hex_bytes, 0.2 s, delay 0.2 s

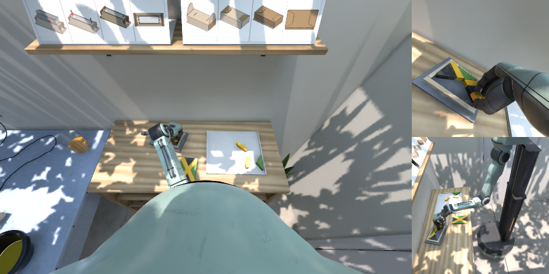R -187 805 531, 1 100 -1, 27 1 96, 15, tips 19 39 149, 31 74 150, 8 72 149, -13 50 71. Base. Head 0 56. Camera 891, 0 83 56, 100 0 0

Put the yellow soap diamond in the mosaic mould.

8CE8608367FB7FA815FF3800800800800800800800800800800800800800800800800800
